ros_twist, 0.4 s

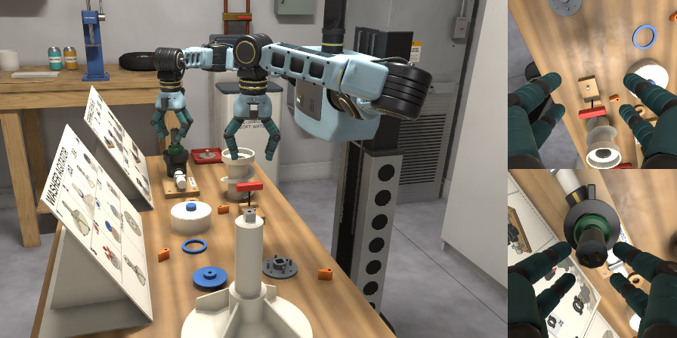R 504 -101 156, 0 -1 -100, -87 49 0, 39, tips 19 -28 131, 19 27 131, -19 27 131, -19 -27 131. L 370 300 229, 0 -1 -100, 97 -25 0, 59, tips 19 38 131, 19 -38 131, -19 -38 131, -19 38 131. Base. Camera 636 1230 568, -26 -89 -37, -96 27 2

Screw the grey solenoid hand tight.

right_twist: {linear: {x: -0.028, y: 0.002, z: -0.002}, angular: {x: 0.01, y: 0.01, z: 1.54}}
right_gripper: {position: 0.038}
right_thumb: {thumb_x: 0.000, thumb_y: 0.000, thumb_z: 0.000}
right_index: {index_x: 0.000, index_y: 0.000, index_z: 0.000}
right_middle: {middle_x: 0.000, middle_y: 0.000, middle_z: 0.000}
right_ring: {ring_x: 0.000, ring_y: 0.000, ring_z: 0.000}
left_twist: {linear: {x: 0.000, y: 0.000, z: 0.000}, angular: {x: 0.00, y: 0.00, z: 0.00}}
left_gripper: {position: 0.060}
left_thumb: {thumb_x: 0.000, thumb_y: 0.000, thumb_z: 0.000}
left_index: {index_x: 0.000, index_y: 0.000, index_z: 0.000}
left_middle: {middle_x: 0.000, middle_y: 0.000, middle_z: 0.000}
left_ring: {ring_x: 0.000, ring_y: 0.000, ring_z: 0.000}
cmd_vel: {linear: {x: 0.000, y: 0.000}, angular: {z: 0.000}}
